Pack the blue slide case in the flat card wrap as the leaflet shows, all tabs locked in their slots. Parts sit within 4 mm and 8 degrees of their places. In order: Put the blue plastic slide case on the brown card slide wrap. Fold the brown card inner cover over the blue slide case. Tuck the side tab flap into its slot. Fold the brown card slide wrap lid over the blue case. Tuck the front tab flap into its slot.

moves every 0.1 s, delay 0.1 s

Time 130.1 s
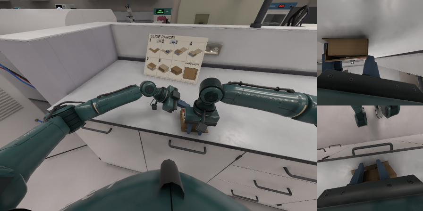C542 R537600316500600498401500514036e608546290 L536588344586551503514472595000e422569310

L508505500498503503500
L506505501498503503500e509495505
L505504502
L504503502499501501500
L503503501
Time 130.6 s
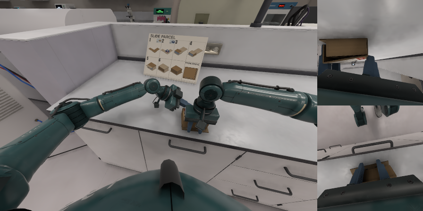C542 R538599318500600499401500516036e607545290 L538589346584554500516474595000e426567311

hold
L501503500499501501500
hold
hold
hold
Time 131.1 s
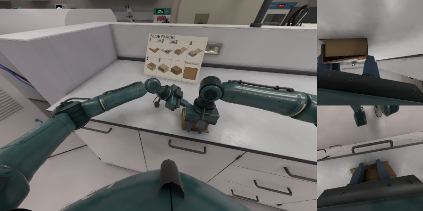C542 R538599318500600498401500516036e607546290 L539589346584554500517474595000e426567311

R501503502
R501502502
R501501502
R501500502
hold
R501500502
R501500502
hold
R501501502
R501503502
R501504502
hold
R502505502
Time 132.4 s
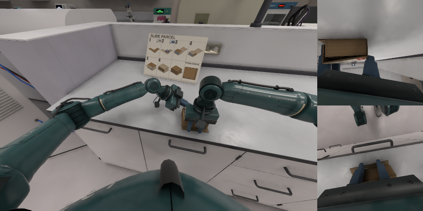C542 R538599318500600499401500516036e607546290 L539589346584554500517474595000e426567311

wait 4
L501502500
L501502502
L501501504
L501500505
L501497505
L500495503500500499500
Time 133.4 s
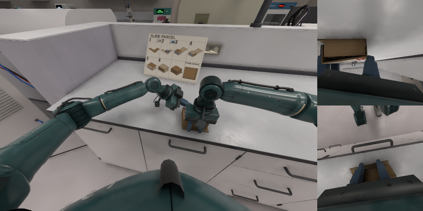C542 R538599319500600499401500516036e607546290 L539589347584554499517475595000e428567312

L499494501
L498494500
L499494499
L499496499500500499500
L499497498
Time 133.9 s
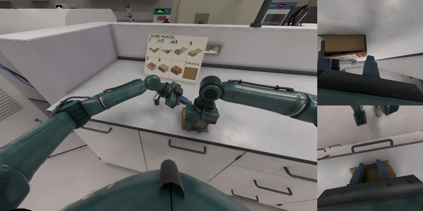C542 R538599319500600499401500516036e607546290 L538586347584554499517475595000e427566312

L499497497499500499500
L499497496499501499500
L499498496
L499499495500500499500
L499499495
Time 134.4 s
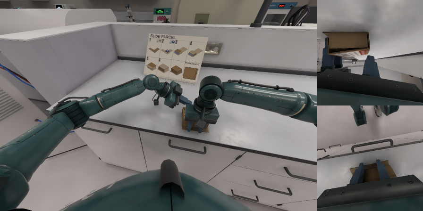C542 R538599319500600499401500516036e607546290 L538584345585552498517475595000e425566311

L498499495
L498499496
L499500495
L499501495499500499500
L499501495
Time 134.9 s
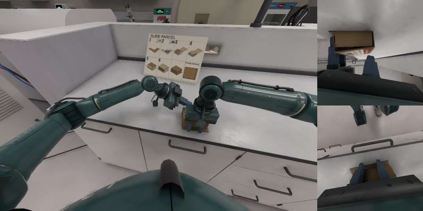C542 R538599319500600499401500516036e607546290 L537583342586551499517475595000e423567311

L499501495
L499501494500501500500
L499502494
L499502495
L499503496500500499500
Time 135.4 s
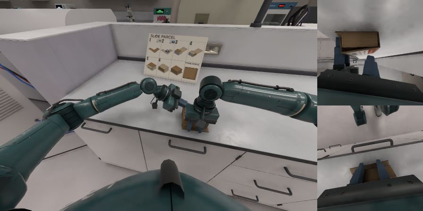C542 R538599319500600499401500516036e607546290 L536584339586551498517475595000e421567310

L499504496
L499504497
L499505497
L499505497
L499505497
